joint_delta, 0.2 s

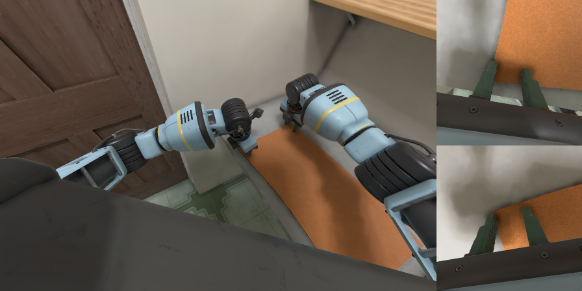R joints 96 9 -70 46 47 -85 -98, 689 -174 817, 20 -22 -96, -73 -68 0, 38. L joints 79 15 -64 93 -131 87 18, 523 -1 817, 20 -23 -95, -74 -68 0, 36. Torso joints 412. Base. Head 14 55. Camera 179 18 1308, 56 14 -82, 24 -97 0

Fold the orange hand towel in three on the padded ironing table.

R498500499498500503500500 L499500499497499498499500 B500500500
